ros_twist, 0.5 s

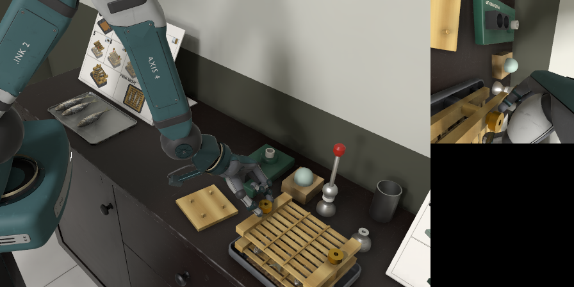R 542 -3 961, 48 -53 -70, 64 76 -13, 23, tips 15 20 124, 15 73 125, 6 43 74. Base. Camera 343 -625 1597, 12 79 -60, 99 -15 1

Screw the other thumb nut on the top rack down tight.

twist: {linear: {x: 0.004, y: -0.001, z: 0.000}, angular: {x: 0.47, y: 0.43, z: -0.55}}
gripper: {position: 0.012}
thumb: {thumb_x: 0.000, thumb_y: 0.009, thumb_z: 0.000}
index: {index_x: 0.000, index_y: -0.012, index_z: 0.000}
middle: {middle_x: 0.000, middle_y: 0.000, middle_z: 0.000}
cmd_vel: {linear: {x: 0.000, y: 0.000}, angular: {z: 0.000}}
